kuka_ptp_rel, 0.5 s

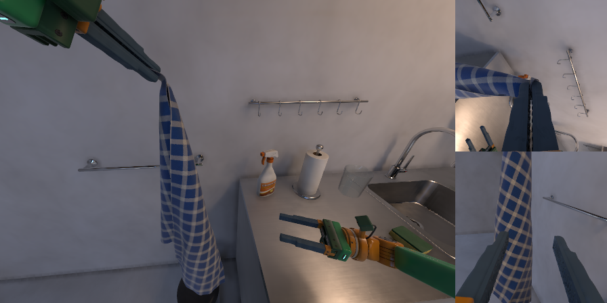R joints 85 75 -120 81 20 69 -127, 393 -184 1142, 36 93 0, 93 -36 -2, 54. L joints 138 14 -43 51 70 -109 -79, 418 87 1514, 78 -32 -54, 44 -32 84, 2. Torso joints 917. Head -5 28. Camera 144 -10 1514, 88 -8 -47, -9 -100 0

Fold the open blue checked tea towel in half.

R: PTP_REL {A1 0.07, A2 -0.17, A3 -0.35, A4 -0.29, A5 0.23, A6 0.25, A7 -0.21}
L: PTP_REL {A1 -0.11, A2 0.22, A3 -0.11, A4 0.49, A5 0.23, A6 -0.02, A7 0.26}
L: GRIP(2.9)
SET_torso({t1 6.7})
